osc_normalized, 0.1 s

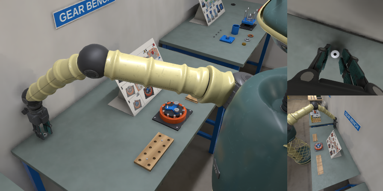R 911 -470 30, 0 1 -100, -59 -81 0, 36. Base. Camera 446 504 1019, -3 -78 -62, -100 5 -1

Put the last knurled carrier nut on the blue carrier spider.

[0.001, 0.004, -0.009, 0.000, 0.000, 0.000, 0.35, 0.000, 0.000, 0.000]
